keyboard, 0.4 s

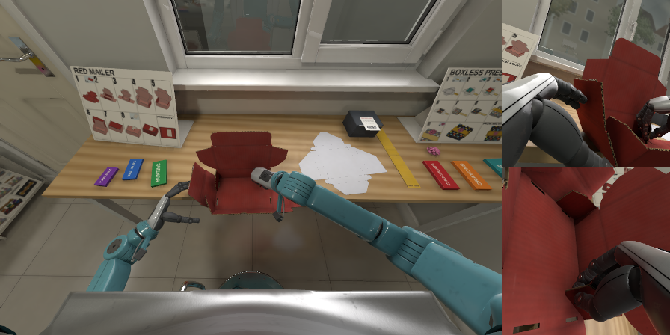R 42 539 319, 9 93 36, -80 -14 58, 0, tips 15 43 122, 24 54 124, 5 55 124. L -187 513 229, 90 30 30, 14 46 -88, 96, tips 15 12 123, 21 -103 124, 4 -106 126. Base. Head 0 54. Camera 1308, 0 81 58, 100 0 0

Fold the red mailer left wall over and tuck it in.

R> r4 w2 L> d33 r7 s2 index 0 5 2
